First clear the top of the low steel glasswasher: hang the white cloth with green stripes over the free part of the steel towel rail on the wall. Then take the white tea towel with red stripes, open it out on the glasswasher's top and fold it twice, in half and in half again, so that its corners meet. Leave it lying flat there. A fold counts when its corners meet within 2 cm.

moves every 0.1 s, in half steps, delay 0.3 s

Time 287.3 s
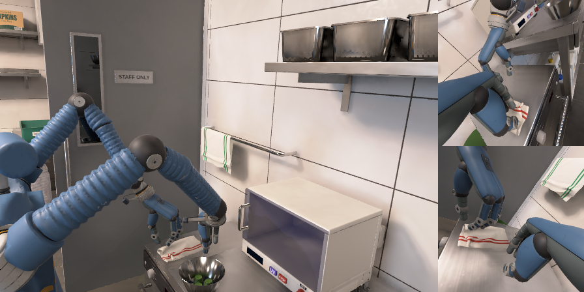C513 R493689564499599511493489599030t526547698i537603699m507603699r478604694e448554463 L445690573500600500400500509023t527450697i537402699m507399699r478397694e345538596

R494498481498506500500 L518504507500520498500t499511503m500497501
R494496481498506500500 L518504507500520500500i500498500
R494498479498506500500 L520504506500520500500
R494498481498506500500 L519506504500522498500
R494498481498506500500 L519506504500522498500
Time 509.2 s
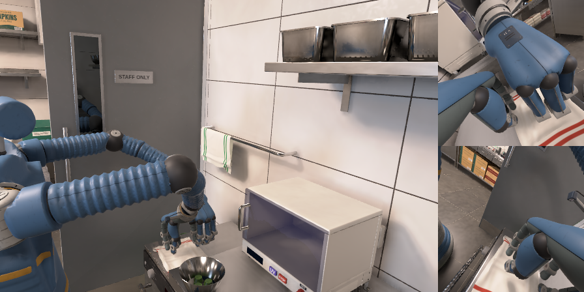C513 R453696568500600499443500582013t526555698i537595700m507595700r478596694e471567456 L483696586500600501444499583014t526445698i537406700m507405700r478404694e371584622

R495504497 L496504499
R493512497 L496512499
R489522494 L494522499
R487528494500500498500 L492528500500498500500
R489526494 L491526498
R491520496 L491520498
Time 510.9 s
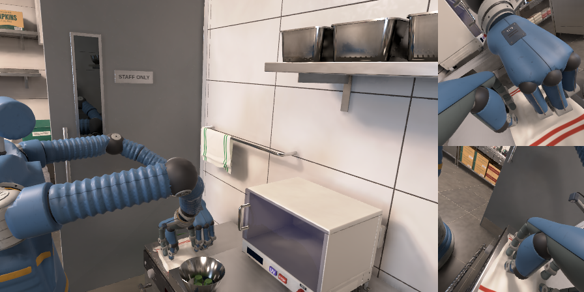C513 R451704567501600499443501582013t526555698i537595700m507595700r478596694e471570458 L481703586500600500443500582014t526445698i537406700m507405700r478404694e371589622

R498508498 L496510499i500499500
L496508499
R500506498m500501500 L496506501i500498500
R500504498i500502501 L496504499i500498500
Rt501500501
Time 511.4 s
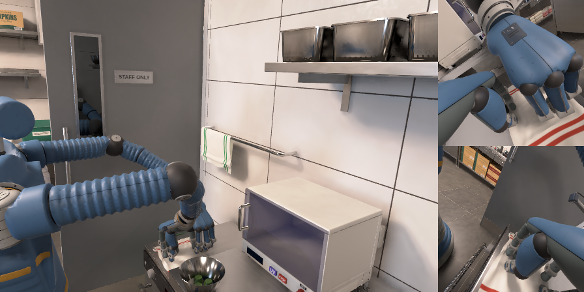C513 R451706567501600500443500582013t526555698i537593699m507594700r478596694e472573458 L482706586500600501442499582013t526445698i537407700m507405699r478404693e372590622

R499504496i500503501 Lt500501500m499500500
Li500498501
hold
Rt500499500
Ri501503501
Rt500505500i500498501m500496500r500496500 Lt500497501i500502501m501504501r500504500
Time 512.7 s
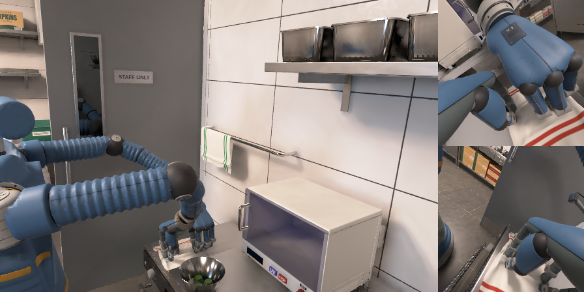C513 R451705567501600500443500582000t527562698i537587700m507588700r478589694e472573458 L482705586500600501442499582000t526439698i537413700m507413700r478411694e372589622

R499504496t500509497i500494498m500497499 L496504499t500497499i500503499m500501500r500504500
Rt502522492i499487495m501494497 Lt501484495i499510497m500505498r500503500
Rt504532488i499481493m501492496 Lt503473490i499514494m501508496
R497502496t505532487i499480492m501492496 L496502499t504464486i499518492m501510495
hold
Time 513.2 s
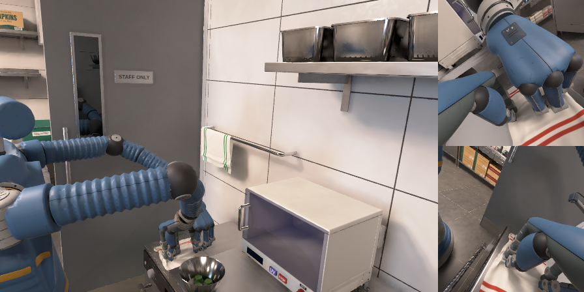C513 R451705567501600500443500582000t526565699i537584700m507582700r478581694e472573458 L482705586500600501442499582000t526437699i537420700m507418700r478418694e372589622

Ri497481492
hold
hold
hold
hold
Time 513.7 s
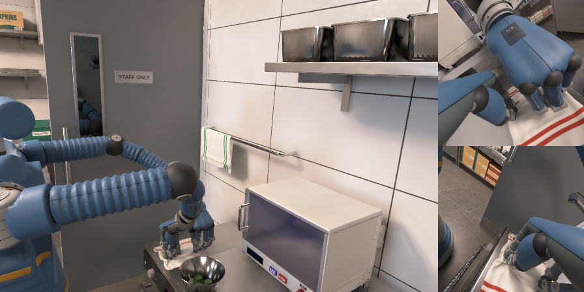C513 R451705567501600500443500582000t524570697i537583701m507581699r478580694e472573458 L482705586500600501442499582000t526433698i539418700m507419700r478419694e371589622

R497494496 L496492499
R497486496498502500500t506529488r500501500 L493484497498502500500t504468487i497519492
R497480496t505517493i499490495m500500498r500507500 L493478497t503481492i498510496m500502497r499494500
R498476498t503493499i500508500m500513501r500515501 L496476499t501505498i500492500m500487500r500485500
Rt502477501i500518500m500520502r500522501 L498482498t501518500i500483500m500477501r500477501
Rt503477502i500519500m500515501r501513499 L498490498500500502500t502519501i500480499m500480500r501486499
Rt501481502m500512500r500511499 L498496498t500518501i499484499m500488500r500489500
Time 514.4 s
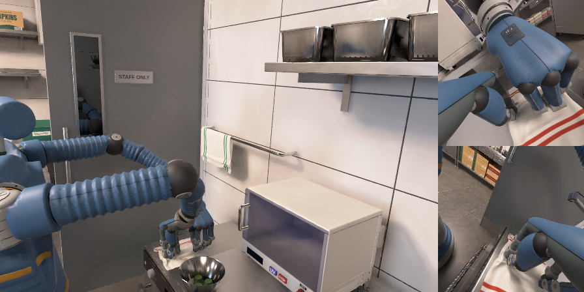C513 R451703567500600499443501582000t524570696i537586700m507584698r478588694e472570457 L481703586500600500443500582000t526433697i538416700m507416699r478413694e371588623

Rt500492500 Li499493500r500495500
Rm500505500
R498496498r500501500
hold
hold
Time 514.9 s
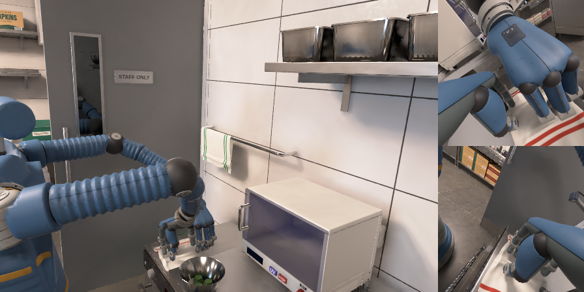C513 R451702567500600499443501582034t527545698i537605700m507605700r478606694e472570457 L481702586499600500443499582035t527455698i537395700m507394699r478394694e371587622

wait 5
R498502498 L498502498
R498510498 L498510498
R498518498 L498518498502500498500
R498520498 L500522500
R498516500 L498518498
R498510500 L498512498
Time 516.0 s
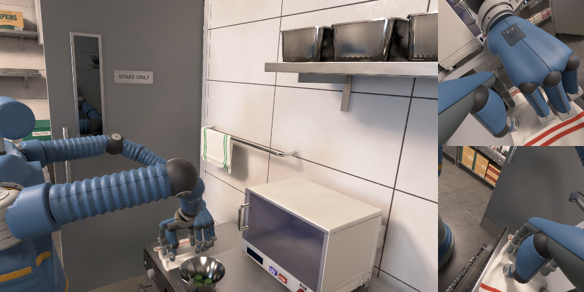C513 R451704567500600499443501582035t526544698i537605700m507605700r478606694e472571458 L481704586499600500443499582035t527456698i537395700m507394699r478394694e371589622

Ri500501500
R500506498i500502500 L496508501i501498500
Ri500503500 L496506501
R499504496
L496504499
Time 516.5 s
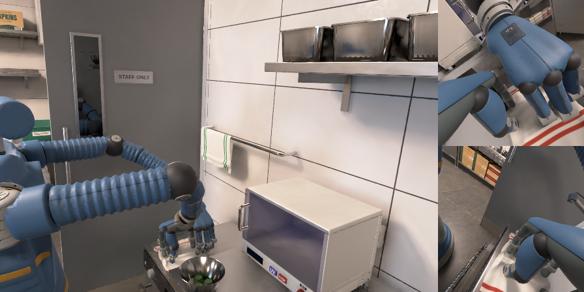C513 R451706567500600500443500582034t526544698i537604699m507605699r478606694e472573458 L481706586500600500443500582034t526456698i537396700m507395699r478394694e371590622

Ri500503501 Lt500500501i500498501
hold
Li500497501m501499501
hold
Rt500500501
Rt500504500i500497500m500495500r500495500 Lt500494500i500505500m500505500r500505500
Rt500505500 L496504499m499505500
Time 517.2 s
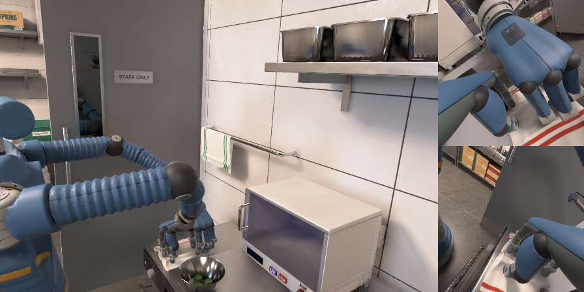C513 R451706567500600500443500582035t526544698i537605699m507605699r478606694e472573458 L482705586500600500443500582034t527455698i537395700m508395700r478394694e371590622

R498504498t500505500i500496500m500495500r500495500 Lt500494500i500506500m499505500r500505500
R500502498t500504500i500497500m500495500r500495500 Lt500494500i500505500m500505500r500505500
Rt500504500i500497500m500495500r500495500 Lt500495500i500505500m500505500r500505500
R500504498500498500500t500505500i500496500m500495500r500495500 L496502499t500494499i500505500m500505500r500505500
Rt500505500m500495500r500495500 Lt500494499i500505500m500505500r500505500
R497504496t500505500i500497501m500495500r500495500 Li500505500m500505500r500505500
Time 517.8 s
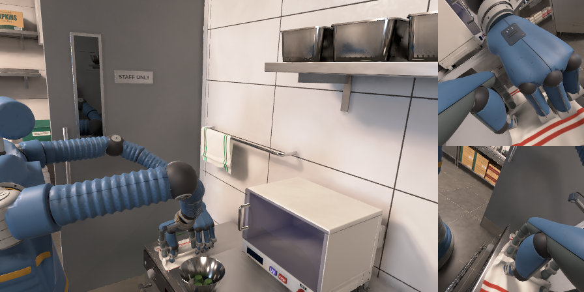C513 R451705567500600499443501582023t527550698i537600699m507598699r478599694e472573458 L482705586500600500443500582019t527447699i537403700m507402700r478401694e372590622

Rt500505500i500497501m500495500r500495500 L496504499t500497500i500505500m500505500r500505500
R497502496t500505500i500496500m500495500r500495500 Lt500497500i500505500m500505500r500505500
R497504496t500505500i500494500m500495500r500495500 Lt500497500i500505500m500505500r500506500
Rt500505500i500495500m500495500r500495500 Lt500495500i500505500m500505500r500506500
Rt500505500i500495500m500495500r500495500 Lt500494500i500500499m500505500r500506500
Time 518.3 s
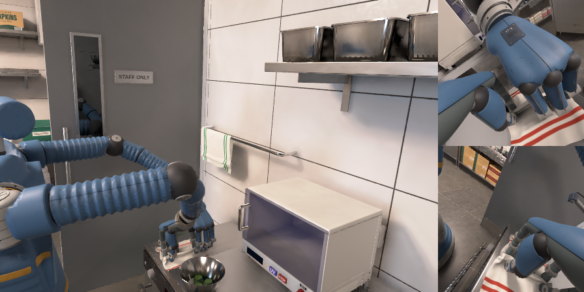C513 R451705567500600500443500582009t527557698i537594700m507590700r478591694e472573458 L482706586500600500443500582004t527441698i537411700m507410699r478409694e372590622

Rt500506500i500495500m500494500r500495500 Lt500499499m500505500r500505500
Rt500502499i500494500m500494499r500495500 Lt500493497i499506498m500501499
Ri500494500m500499499r500497500 Lt501482494i499514497m500503498
Rt500505498i500496499m500498498 Lt503471490i499519494m501506497
Rt501518496i500493497m501495498 Lt503468488i499520492m501507496
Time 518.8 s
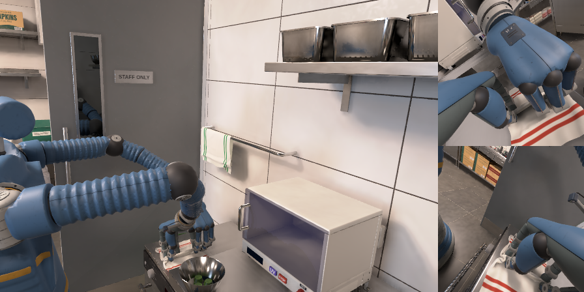C513 R451705567500600500443500582000t527561699i537587700m507584701r478583694e472573458 L482705586500600500443500582000t527440698i537412700m507418700r478418694e371590622

R499502496t502529490i499488494m501491496
R497504496t503536486i499482492m501489495
L496502501t503468488
hold
hold
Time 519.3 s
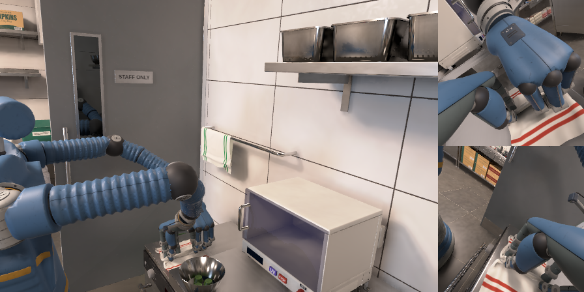C513 R451705567500600500443500582000t527563699i537587700m507583700r478581694e472573458 L482705586500600500443500582000t527438698i537414700m507418698r478419694e371590622

L496504499
R495500497 L496500499
R495492497 L496492499
R495482497 L496482499
R495468497 L496468501
R497462496500502498500 L496460501502498500500
R497466496 L496464501
R497478496 L498476500
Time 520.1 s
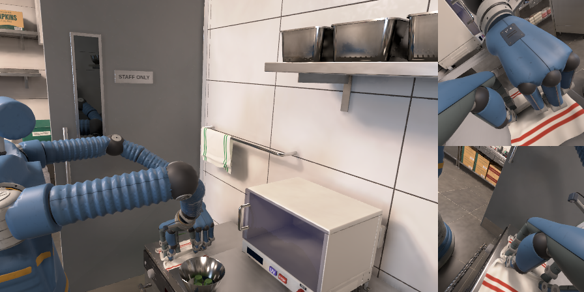C513 R451704567500600500443500582000t527563698i537587700m507582700r478581694e472571457 L481704586500600501443499582000t527437698i537414700m507417699r478419694e371588622

L498488500
hold
hold
hold
hold
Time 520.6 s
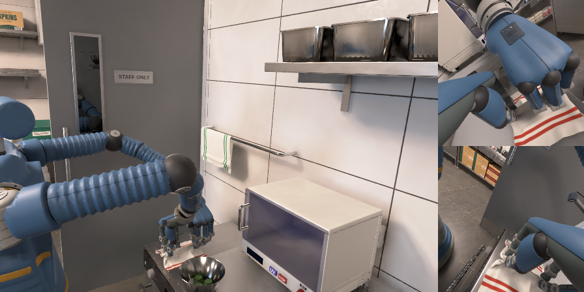C513 R451699567501600499443501582000t527563698i537587700m507582700r478581694e471567456 L481699586500600501442499582000t527437698i537414700m507417699r478419694e370584623

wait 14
R500488498 L502488498
R504478497 L504478497498500498500
R509460494498500498500 L509460494495500497500
R515446491 L513446491493502495500
R520432490496500499500 L520432486491502496500
R527426484496500499500 L525424483491502494500
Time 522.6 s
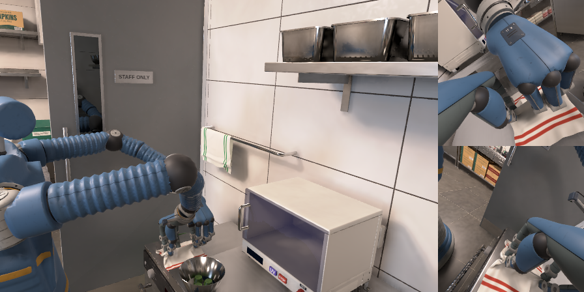C513 R452697567501600499443501582000t527563698i537587700m507582700r478581694e471565456 L482697586500600500442500582000t527437698i537413700m507417699r478419694e370583623

R535426479493500497500 L532424475491500494500
R539428472493500497500 L537428470491500494500
R542432467493500495500 L542432465491500494500
R546434464493500495500 L544434465491500494500
R542442465 L540440466493500493500
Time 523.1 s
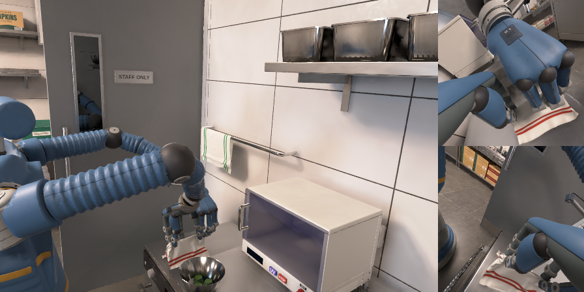C513 R458682563502600496443504582000t527564698i537587700m507582700r478581694e469555450 L488682582505600494443508582000t527437698i537413700m507417699r478419694e370579622

R535450471493500497500 L535450469493500495500
R526462478 L524462479495498495500
R518472486 L515474485
L507484493
hold
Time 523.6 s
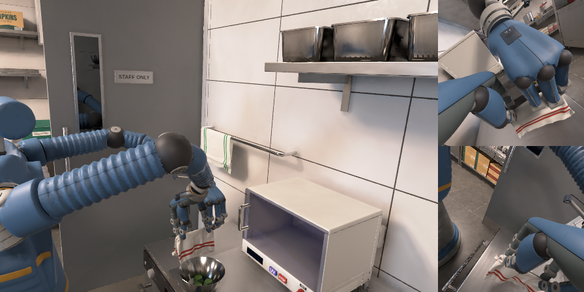C513 R468669555505600493443509582000t527564698i537587700m507582700r478581694e468547444 L497669574508599487444515582000t527437698i537413700m507417699r478419694e375579616

R496496499
R496496499498500498500
hold
hold
R498498500
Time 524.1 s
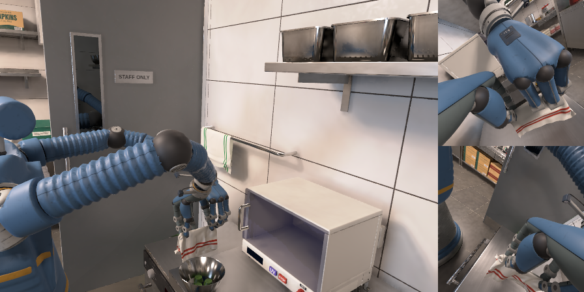C513 R470667554505600492443510582000t527564698i537587700m507582700r478581694e467546443 L499667573509599486444517581000t527437698i537413700m507417699r478419694e375578616

hold
hold
L494496501
hold
hold
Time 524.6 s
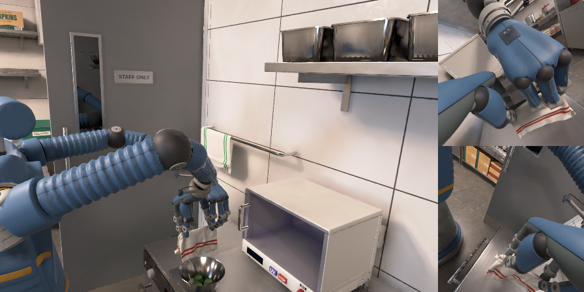C513 R470667554505599491443510582000t527564698i537587700m507582700r478581694e467546444 L499667573510599486444517581000t527437698i537413700m507417699r478419694e375578616

hold
hold
hold
hold
hold
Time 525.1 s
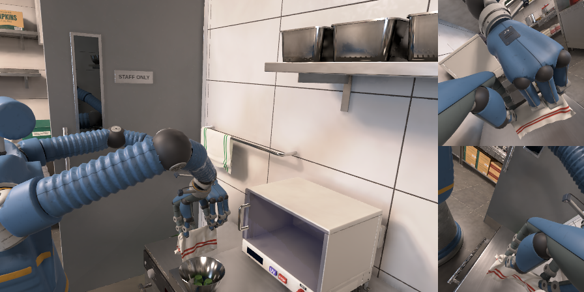C513 R470667554505599491443510582000t527564698i537587700m507582700r478581694e467546444 L499667573510599486444517581000t527437698i537413700m507417699r478419694e375578617

hold
hold
hold
hold
hold
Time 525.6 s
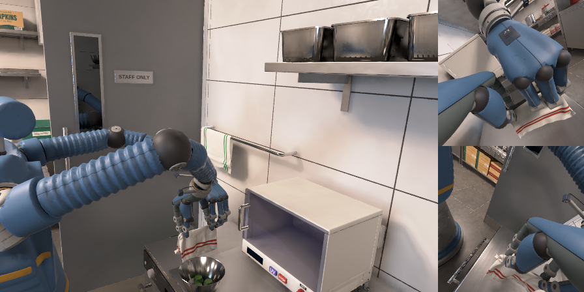C513 R470667554505599491443510582000t527564698i537587700m507582700r478581694e467546444 L499667573510599486444517581000t527437698i537413700m507417699r478419694e375578616

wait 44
R496498499500500498500 L496498501495500497500
R496500501 L496500503491500494500
R496502501495500497500 L493506505484500489500
R496506503493500495500 L493508505478500484500
R496508503491500494500 L491512508471500479500
R495510503490500492500 L491512508467500476500
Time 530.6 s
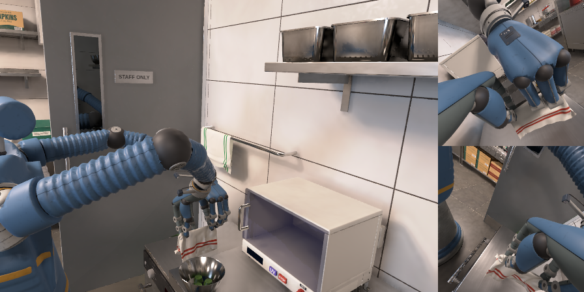C513 R470667554506599491443511582000t527564698i537587700m507582700r478581694e467546444 L499667573512598483444521580000t527437698i537413700m507417699r478419694e373581619

R495508503490500490500 L489516508462500475500
R495508503490500490500 L489518508460500475500
R496510503490500490500 L491520508460500475500
R496510503490500492500 L493520505462500475500
R496510501491500494500 L495520503465500478500
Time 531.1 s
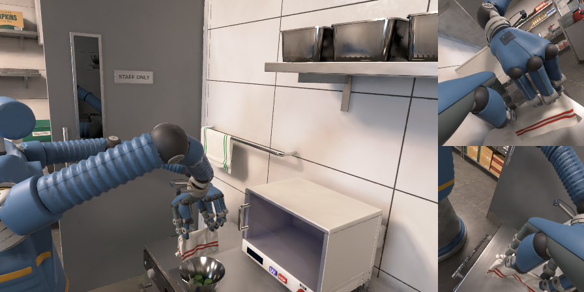C513 R470670554511598483444520580000t527564698i537587700m507582700r478581694e463542452 L499669573527588461450547573000t527436698i537413701m507417699r478419694e364601628

R496508499493500493500 L494516501470500482500
R496504499495500495500 L494512499477500486500
R496502499495498497500 L496506499485500489500
hold
R500498498500500498500 L500498498498500498500
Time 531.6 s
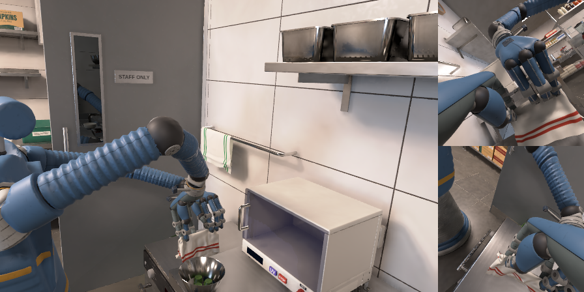C513 R470673554517596476446529579000t527564698i537587700m507582700r478581694e460540460 L499673574541569440461573557000t527436698i537413701m507417699r478419694e361622626

hold
hold
hold
hold
hold
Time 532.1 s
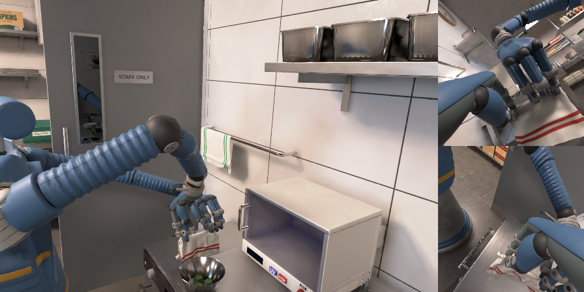C513 R470673555518595475446531578000t527564698i537587700m507582700r478581694e459539461 L499674574544564437464577553000t527436698i537413701m507417699r478419694e361625625

L497496495
hold
L499496494
hold
hold
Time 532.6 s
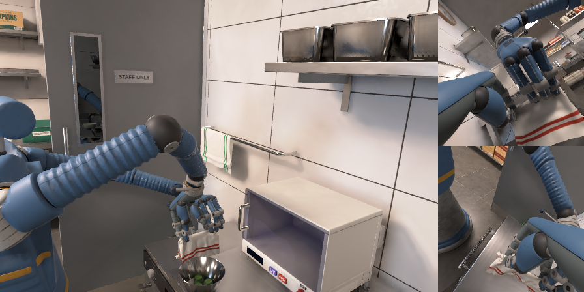C513 R470673555518595475446531578000t527564698i537587700m507582700r478581694e459539461 L499674573543564437464576553000t527436698i537413701m507417699r478419694e361625625

hold
hold
hold
hold
hold
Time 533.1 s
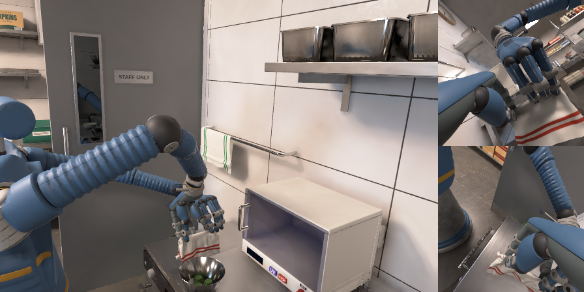C513 R470673555518595475446531578000t527564698i537587700m507582700r478581694e459539461 L499674573543564437464576553000t527436698i537413701m507417699r478419694e361625625

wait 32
R496506501 L494504499498500498500
R495518503498500498500 L493516504
R489538508496500499500 L488536511498498498500
R485548517495500497500 L483546518495498497500
R475550529 L473548530
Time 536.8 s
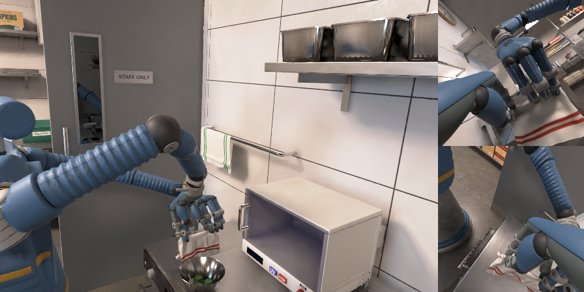C513 R469674555518595475446531578000t527564698i537587700m507582700r478581694e459540462 L498675573544564437464577553000t527436698i537413701m507417699r478419694e361626624

R466540544497500496500 L463542542
R456530556 L456528556498500498500
R452522565 L451522563500500500500
R448518567 L450518565
R448518567 L448516565505500503500e496514501
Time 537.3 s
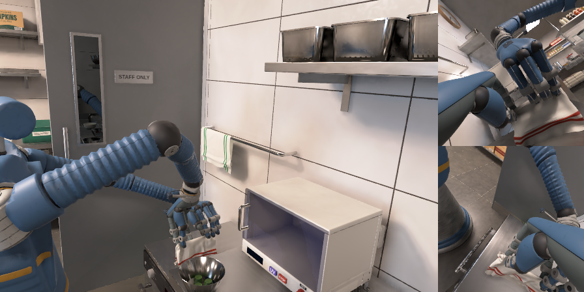C513 R464685562519594471446535577000t527564698i537587700m507582700r478581694e456546474 L493685581546561435465579550000t527436698i537413701m507417699r478419694e358632624

R450522567e482550561 L449520563507502507500e496506501
R450526565 L451524563512502510500e496492503
R453532562 L454528558517502513500e500480508
R453534562 L456526558522500516500e497476515
R454534558 L460526553524500518500
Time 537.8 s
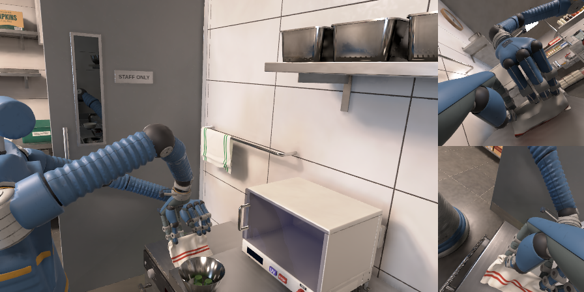C513 R453691578519593470446536577000t527564698i537587700m507582700r478581694e450553489 L482691597544564438463576553000t527436698i537413701m507417699r478419694e352633629

R458534553504498501500 L461526549524500516500
R464530546506498501500 L465526542522502516500
R469528539 L470524534521500514500
R477520529 L480516524516500511500
R483514518 L485510515512500508500
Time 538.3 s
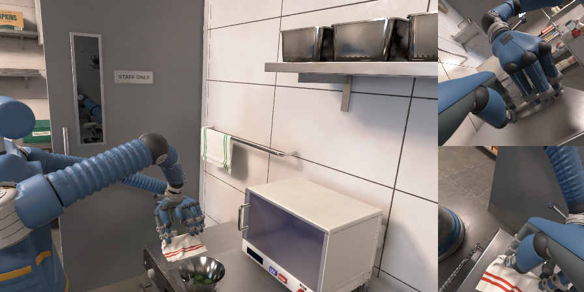C513 R444699591519594471446535576000t527564698i537587700m507582700r478581694e444563501 L473699610536579449455562564000t527436698i537413701m507417699r478419694e346626636

R491504508 L491502508
R496500501504500501500
hold
L497496496502500500500
hold
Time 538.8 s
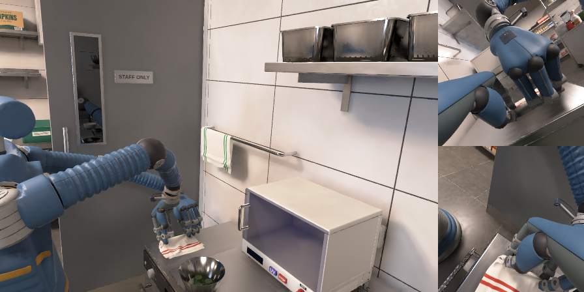C513 R440703596519594472446534577000t527564698i537587700m507582700r478581694e441566504 L470703615531584456452554569000t527436698i537413701m507417699r478419694e345623638

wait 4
R499496496
hold
R499496496
hold
hold
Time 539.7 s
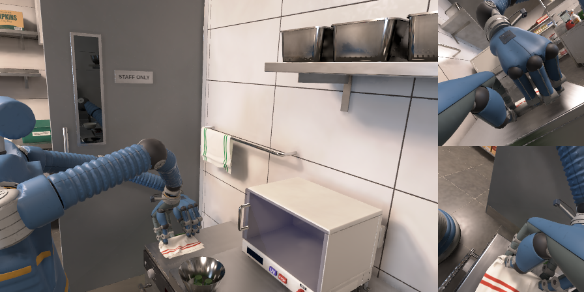C513 R441703596519595473445533577000t527564698i537587700m507582700r478581694e442566503 L469703615531584456452554569000t527436698i537413701m507417699r478419694e345622638

R499496496
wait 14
Rt503532487i499480492
Rt502522491i499488494m501498497r500505500
Rt500501497i500504498m500510499r500514500
Rt499486499i500512499m500518500r501512500
Rt499483501i500513500m500517501r500515500
Rt499484502m500510501
Rt500495501i500503500m500503500
hold
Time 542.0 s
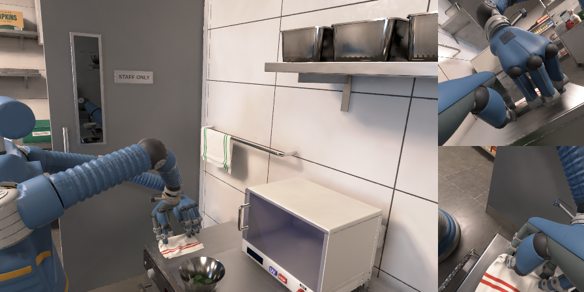C513 R440703596519595473445533577019t526554697i537598699m507599699r479595694e442566503 L469703615531584456452554569000t527436698i537413701m507417699r478419694e345622638

Ri500499500m500499500
hold
R498494498
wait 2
R498494500
R496492503
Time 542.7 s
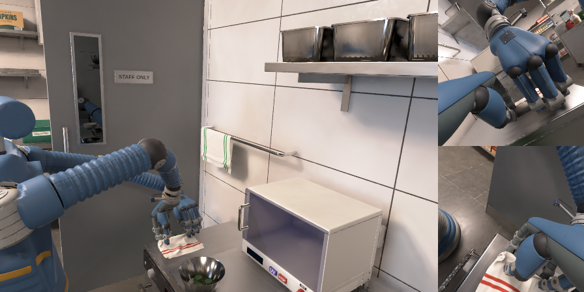C513 R440703596519595473445533577026t526548698i537601699m507601700r478601694e442566503 L469703615531584456452554569000t527436698i537413701m507417699r478419694e345622638

R491488508
R488484513500502500500t500496500i500504500m500504500r500505500
R488466513502504500500t500488500i500513500m500513500r500513500
R493446505504508501500t500480500i500520500m500517500r500519500
R504430481506516501500t500483500i500517500m500517500r500515500
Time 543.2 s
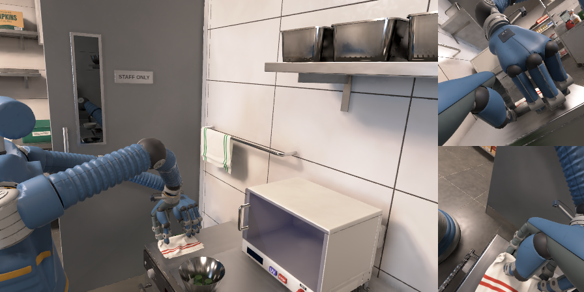C513 R440701597518595473445533577026t526548698i537601699m507601700r478602694e441566504 L469703615531584456452554569000t527436698i537413701m507417699r478419694e345622638

R521426453507524503500r500509500
R539442421507532505500
R552462404507536505500
R557482399505538505500 L499496496
R557490409503540505500
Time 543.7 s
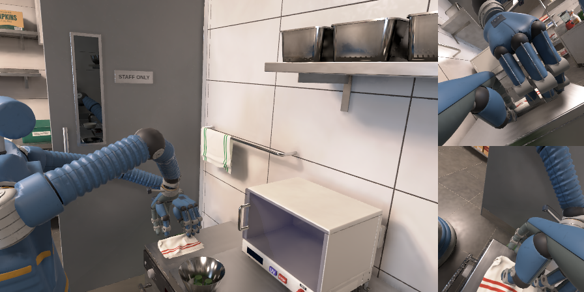C513 R440689595515596475455529584069t526528698i537623699m507623700r478623694e443550496 L469703615531584456452554569000t527436698i537413701m507417699r478419694e345622638

R552494435503542504500
R547496458500544502500
R540498478500542500500
R540498488500542500500
R539498490500542498500 L497496496
